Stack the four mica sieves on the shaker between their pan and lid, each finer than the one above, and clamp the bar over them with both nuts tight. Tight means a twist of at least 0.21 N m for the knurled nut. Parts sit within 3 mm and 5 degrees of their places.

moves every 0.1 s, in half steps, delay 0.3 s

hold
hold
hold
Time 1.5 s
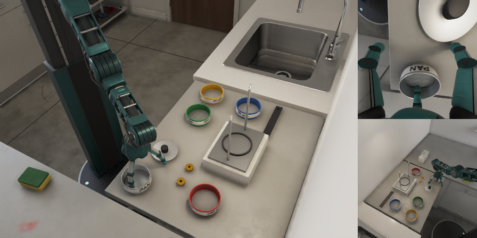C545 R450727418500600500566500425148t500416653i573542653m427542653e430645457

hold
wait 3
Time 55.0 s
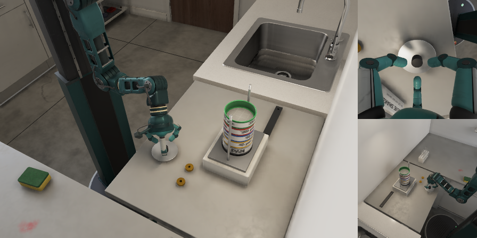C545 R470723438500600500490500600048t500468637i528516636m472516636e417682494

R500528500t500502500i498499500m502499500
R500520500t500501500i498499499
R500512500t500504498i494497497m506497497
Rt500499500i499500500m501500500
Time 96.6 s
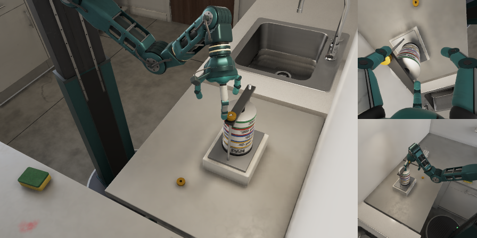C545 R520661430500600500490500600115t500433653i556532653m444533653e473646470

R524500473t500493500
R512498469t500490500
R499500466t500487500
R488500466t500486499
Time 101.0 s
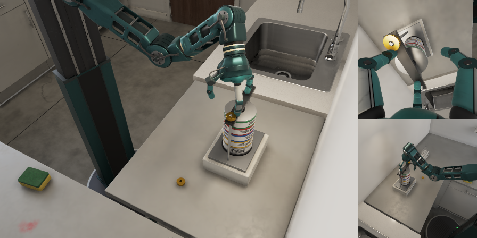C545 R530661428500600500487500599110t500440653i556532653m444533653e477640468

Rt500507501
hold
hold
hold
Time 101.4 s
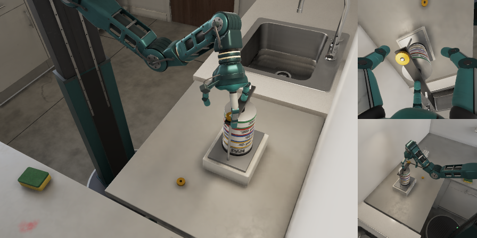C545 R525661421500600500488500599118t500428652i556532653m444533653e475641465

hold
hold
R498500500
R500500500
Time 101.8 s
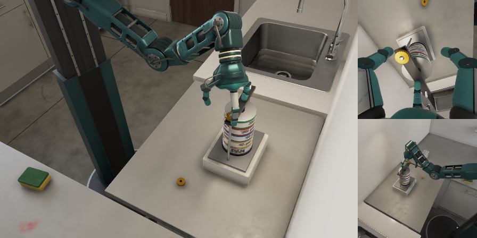C545 R526662421500600500488500599114t500434653i556532653m444533653e475641465

hold
hold
hold
R498488500
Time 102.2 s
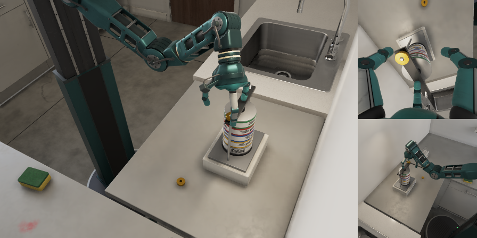C545 R525661421500600500488500599114t500434653i556532653m444533653e475641465

R494478499
R482478498502496498500
R465488493503492496500t500501500i498499500m502499500
R449506487503490494500t500504500i496498500m504498500
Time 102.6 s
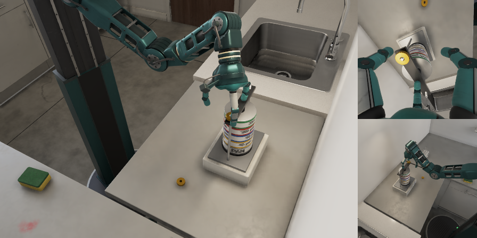C545 R525660421500600500488500599114t500434653i556532653m444533653e476640464

R440522482505488497500t500506500i494497500m506496500
R436542479502488498500t500511500i490494500m510494500
R436558477500488498500t500509500i490494500m510494500
R441576476500488500500t500507500i490494500m510494500
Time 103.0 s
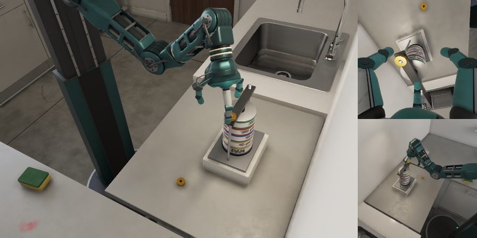C545 R518659419503600501483499599109t500436653i554531653m446531653e469646462

R443588472500488502500t500505499i490494497m510494497
R447598473498488502500t500505499i490494492m510494492
R451602473498490502500t500507500i490494489m510494489
R455604474498490502500t500511495i491495487m509495487
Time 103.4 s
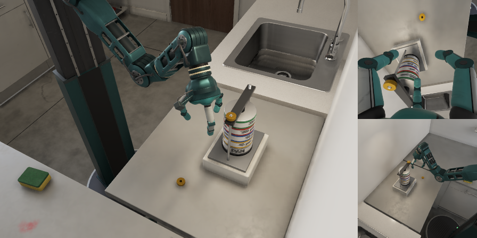C545 R505672415503600503474498597084t500447653i542525653m457525652e457658462

R459606474498490502500t500512491i496498493m504498493
R463608475498492502500t500511487i497498495m503498495
R465606475498494502500t500510491i498499498m503499498
R469598478498494502500t500510498i490494494m510494494
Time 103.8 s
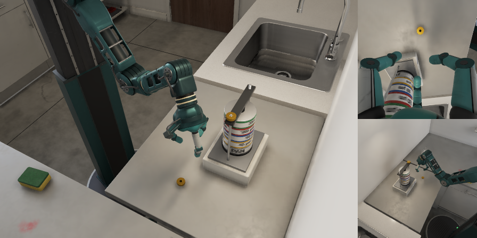C545 R496691410502600502467499594060t500455651i530518641m470518641e447665465

R474588480498494502500t500499501i500500499m500500499
R480574483498496500500t500499497i501501500m499501500
R486558486t500497497i505503502m495503502
R493532493498498500500
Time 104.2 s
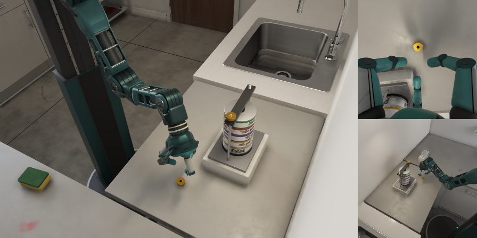C545 R488713405500600501462499593043t500469639i526515636m475515636e439670468

Rt500500499
R500500500
hold
hold
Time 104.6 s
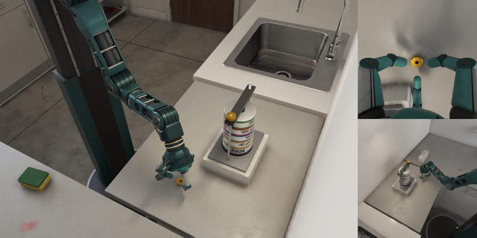C545 R485725402500600501460499592047t500468638i527516636m473516636e436671469

hold
R502500500
hold
hold
R502498500
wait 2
R500514502
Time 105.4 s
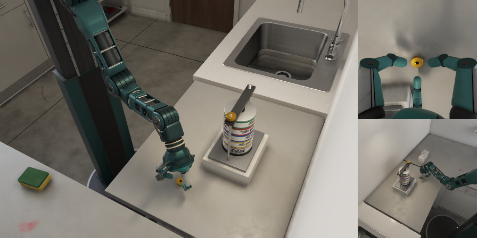C545 R485725402500600500460500592047t500468637i528516636m472516636e436671469

R502526502
R502532502
R502528500t500502499i498499500m502499500
R500522500t500501499i498499499
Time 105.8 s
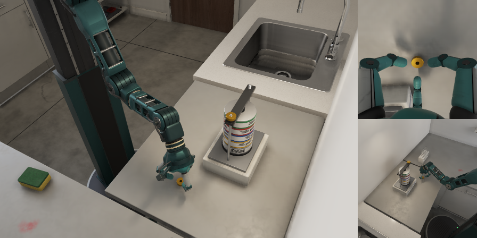C545 R485727402500600500460500592047t500468637i528516636m472516636e436671469

R500516500t500503499i495497498m505497498
Rt500499500i500500501m500500501
R500504500t500503499i496498499m504498499
Rt500500501i501501501m499501501
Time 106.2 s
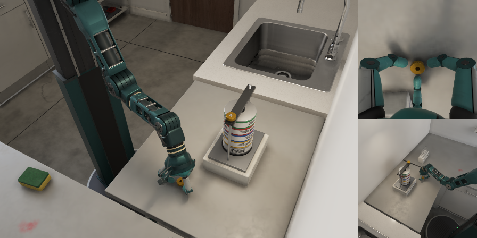C545 R486733402500600500460500591043t500469636i526515635m475515636e437671469

Rt500506501i496498501m504498501
Rt500510501i492496501m508495501
Rt500512500i490494500m510494500
Rt500499499i499499499m501499499
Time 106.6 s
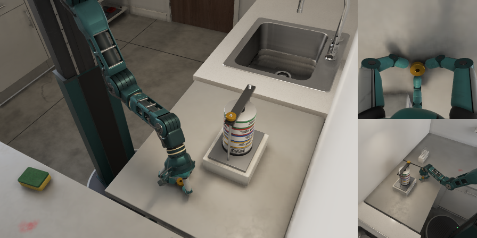C545 R486733402500600500460500592039t500472636i524514636m476514636e437671469

Rt500499498i498499497m502499497
Rt500502496i494497495m505497495
hold
Rt500504499i495497498m505497498
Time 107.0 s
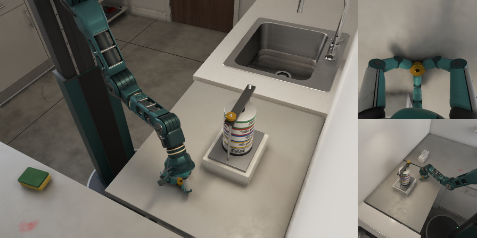C545 R486733402500600500460500592028t500477637i519511637m481511637e437671469

hold
hold
hold
R500490500
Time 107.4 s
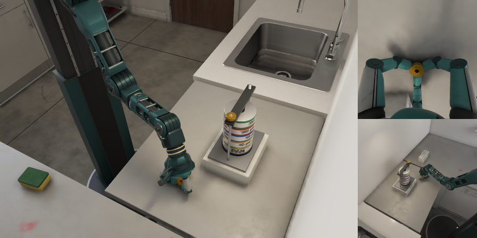C545 R486733402500600500460500592025t500478636i518510635m483510635e437671469

R502476502
R506454513500498500500
R515434526500496500500
R523416539498492498500t500504498i494497497m505497497
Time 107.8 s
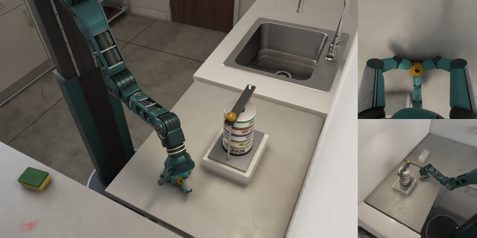C545 R486732402500600500460500592025t500478636i518510635m483510635e437671469

R528406546498490498500t500505497i493496496m506496496
R531402551500488500500m507496496
R533402553500488500500i493496496
R537402554498486498500
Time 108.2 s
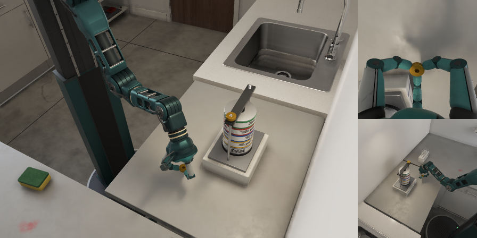C545 R490715409501600499455502589025t500478636i518510635m483510635e437672472

R541402552498484498500
R543404552498482498500
R547406553498482498500
R553410554498480498500
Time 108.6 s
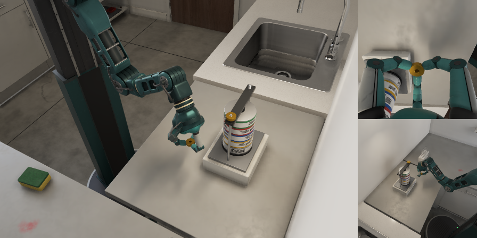C545 R498694420503600497447504584024t500478635i518510635m483510635e443671473

R559412553500480500500
R568420548500478500500
R579428545500478502500
R587438542502478502500
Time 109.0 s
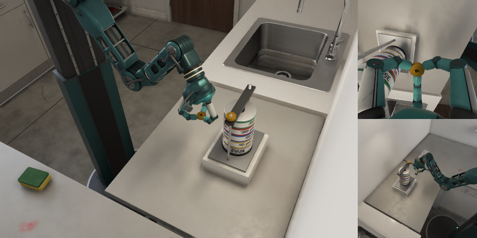C545 R507678430505600496437507577024t500478635i518510635m483510635e450667473

R594448539504480503500
R596460535503480505500
R596472533503482505500
R585486526503484505500
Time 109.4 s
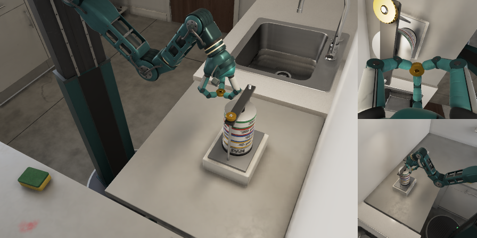C545 R524663439504600497425505566024t500478635i518510635m483510635e465656472

R570498518502488502500
R539502509
R514502504500498498500
Rt500504498i494497497m505497497
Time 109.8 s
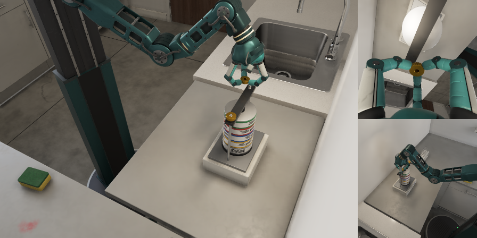C545 R543659445499600500418500557024t500478635i518510635m483510635e478642474

Rt500503499i495497498m504498498
R498500498
Rt500503498i495497497
hold
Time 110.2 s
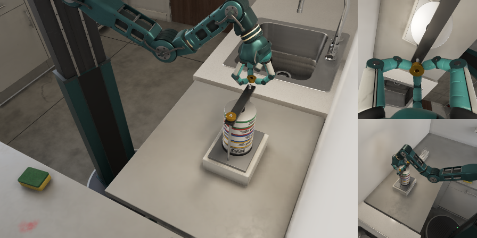C545 R546659446500600500417500555024t500478636i518510635m483510635e481639474

R500500498
hold
hold
hold
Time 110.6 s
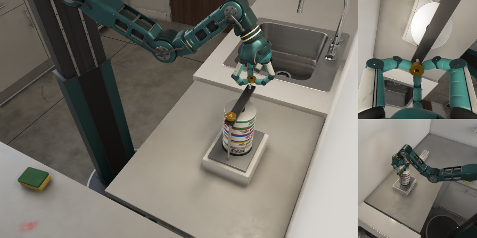C545 R546659446500600500417500555025t500478636i518510636m483510635e481639474

R500500502
R498502502
R497506504
R498508502
R500508500
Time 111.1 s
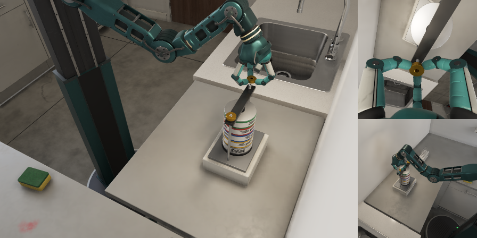C545 R546659446500600500417500555025t500478636i518510636m483510635e481639474

R500508500
R500510500
R500510500t500505498i494496496m505497497
R500510500t500505497i493496495m506496496
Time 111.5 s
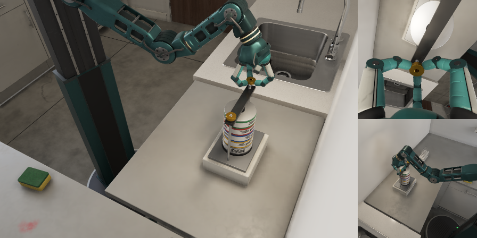C545 R546661446500600500417500555025t500478636i518510636m483510635e480640474

R500510500t500506497
R498508500
R498508500
R500506500t500505497
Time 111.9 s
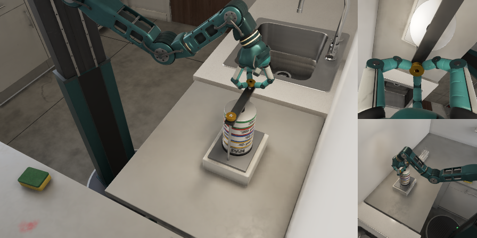C545 R546663446500600500417500555024t500478636i517510635m483510635e479641475

hold
hold
hold
hold
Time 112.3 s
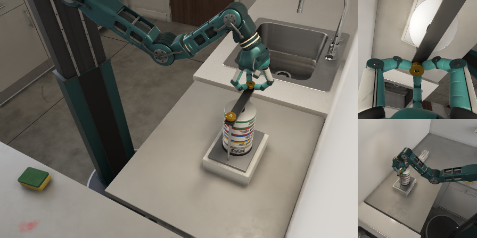C545 R546665446500600500417500555024t500479635i517510635m483510635e479642475

hold
R500498502
R499498504
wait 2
R500498502
R502498500500508500500t500504498i494497496m505497497
R502498500500540500500i494497497
R502500500500576500500t500503499i495497497m504497498
R502500500500596500500
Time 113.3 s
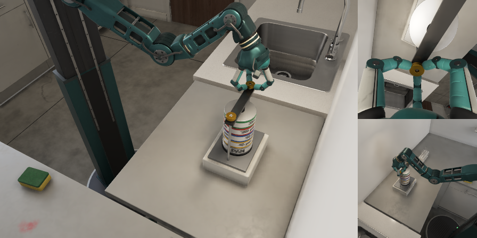C545 R546665446500600500417500556024t500479635i518510635m483510635e479642475

R500500500500594502500t500502499i496498498m503498498
R500498498498560502500t500501499i498499499m501499499
R500496500498524502500t500499500i501500500m500500499
R499492504m499501500
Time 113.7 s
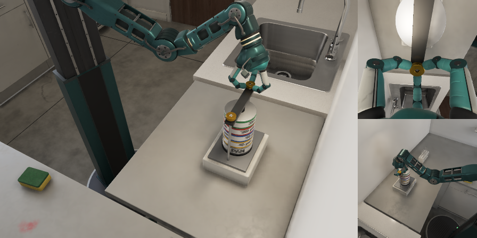C545 R546665446500600501449500586025t500478636i518510636m483510636e482639478

R497486508m500500499
R494482513t500500499i500500499m499500500
R491482519t500499499i502501500m498501500
R472486526500500500500t500494499i507504500m492505501
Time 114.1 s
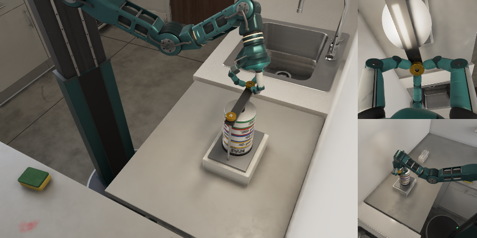C545 R546664446500600500474500597028t500477636i519511636m482510635e484635479

R455492536t500490503i512507506m487507506
R450496554t500486510i514508513m485509513
R463498568t500484513i513508514m486508514
R485500569t500484510i514508510m486508510
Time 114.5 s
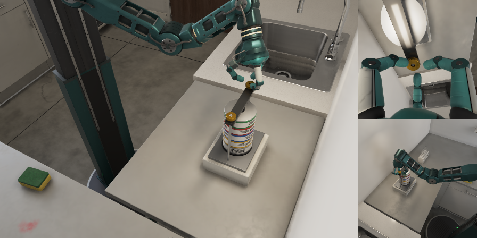C545 R544661449500600500474500597037t500468639i521512636m480512636e484637481

R505502555t500484504i516509505m484509505
R518504533t500487500i518510502m483510502
R524504513t500492500m486508501
R531500498t500494500
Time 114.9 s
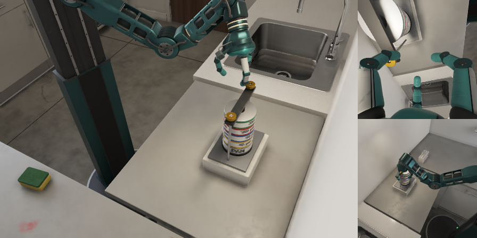C545 R537660461501600499474501597078t500447652i538522650m461522650e481643487

R532500488t500493500i503502500m497502500
R531500478t500491499
R526502469t500488499
R515502462t500485499
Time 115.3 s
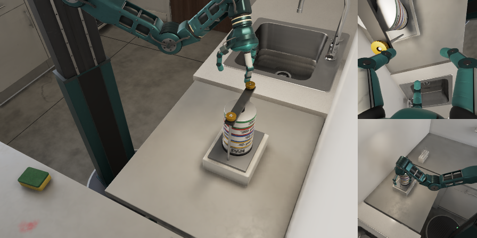C545 R541661466499600500474500597108t500441653i555532653m444532653e483641490

R497502459t500485498
R480500467t500488498
R468498482
R467496502t500503501
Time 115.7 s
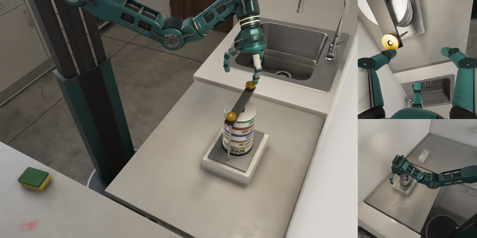C545 R547661462500600500473500596114t500435653i556533653m444533653e485637487

R472500514t500507501
R479502523t500508501
R482504526t500511501
R490500531t500513502
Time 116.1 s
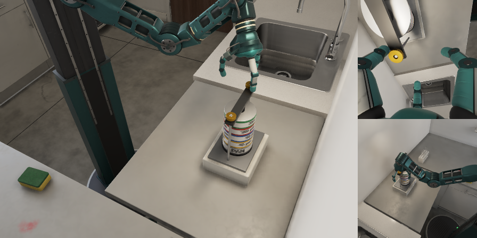C545 R541660458500600500474500597119t500427651i556533653m444533653e483640486

R501500534t500515502
R518500531t500515502
R534502521t500511501
R540502503t500505500
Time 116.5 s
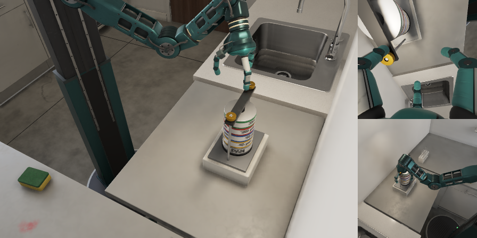C545 R537661461500600499475501597119t500427651i556533653m444533653e481643488

R536502487t500497500
R525500477t500493500
R514498472t500490500
R502498468t500487499
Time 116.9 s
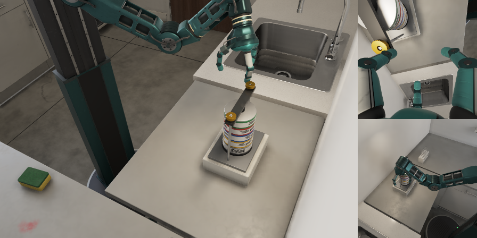C545 R542661466500600500474500597109t500443653i556533653m444533653e483640490

R495498465t500486499
R482498469t500486498
R469498476t500488498
R461498491
